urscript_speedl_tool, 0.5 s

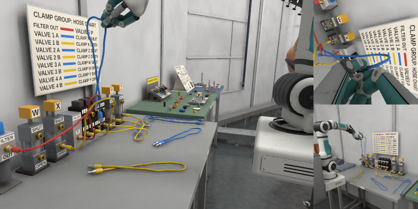R -156 -87 766, -78 57 24, 11 -26 96, 14, tips 0 -10 147, -20 7 93, 16 21 147, -5 8 146, 12 4 124. Base. Camera 393, 0 22 98, 100 -1 0

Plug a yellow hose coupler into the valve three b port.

speedl(in_tool([0.014, 0.029, 0.003, -0.02, 0.01, 0.01]), a=5)
rq_move(255)
set_thumb([0.000, 0.000, 0.000])
set_index([0.000, 0.000, 0.000])
set_middle([0.000, 0.000, 0.000])
set_ring([0.000, 0.000, 0.000])
set_little([0.000, 0.000, 0.000])
set_base([0.000, 0.000, 0.000])
